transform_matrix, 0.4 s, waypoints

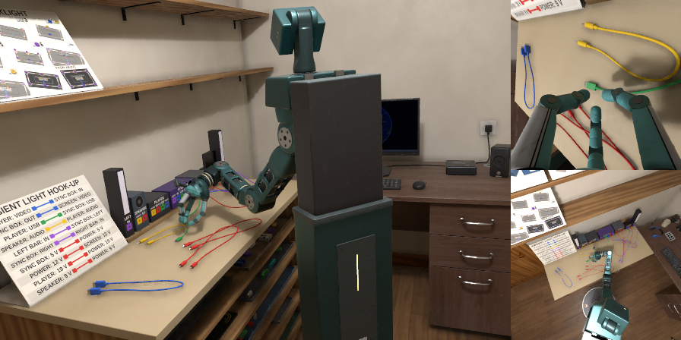R 488 277 880, -24 56 -79, 32 -73 -61, 23, tips 0 -20 153, 17 10 153, -17 10 152. Base. Camera -993 588 1426, 90 -37 -25, -40 -91 -9
matrix: 0.918 0.317 -0.239 0.488 0.397 -0.729 0.558 0.277 0.002 -0.607 -0.795 0.880; gripper: 0.023; thumb: 0.000 -0.020 0.153; index: 0.017 0.010 0.153; middle: -0.017 0.010 0.152
base: 0.000 0.000 0.000

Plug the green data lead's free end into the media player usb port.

matrix: 0.910 0.328 -0.252 0.485 0.414 -0.729 0.545 0.282 -0.005 -0.601 -0.800 0.875; middle: -0.017 0.009 0.152
